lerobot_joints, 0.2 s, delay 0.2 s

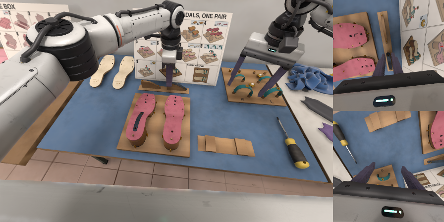R joints 89 48 -79 91 -90 101 -107, 501 -270 128, 0 0 -100, 50 87 0, 98. L joints 91 -5 -99 36 98 -86 -52, 595 12 56, 0 0 -100, 100 -6 0, 22. Torso joints 356. Head 3 55. Camera 142 3 464, 57 3 -82, 5 -100 0
{"right_j1.pos": 89.4, "right_j2.pos": 47.8, "right_j3.pos": -79.0, "right_j4.pos": 91.3, "right_j5.pos": -90.2, "right_j6.pos": 100.6, "right_j7.pos": -106.8, "right_grip.pos": 76, "left_j1.pos": 91.3, "left_j2.pos": -5.2, "left_j3.pos": -98.8, "left_j4.pos": 36.4, "left_j5.pos": 97.8, "left_j6.pos": -85.9, "left_j7.pos": -52.5, "left_grip.pos": 17, "t1.pos": 355.9, "pan.pos": 2.8, "tilt.pos": 54.9}

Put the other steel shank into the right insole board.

{"right_j1.pos": 89.4, "right_j2.pos": 47.8, "right_j3.pos": -79.0, "right_j4.pos": 91.3, "right_j5.pos": -90.2, "right_j6.pos": 100.6, "right_j7.pos": -106.8, "right_grip.pos": 76, "left_j1.pos": 91.4, "left_j2.pos": -5.2, "left_j3.pos": -98.8, "left_j4.pos": 36.4, "left_j5.pos": 97.8, "left_j6.pos": -85.9, "left_j7.pos": -52.5, "left_grip.pos": 11, "t1.pos": 355.9, "pan.pos": 2.8, "tilt.pos": 54.9}
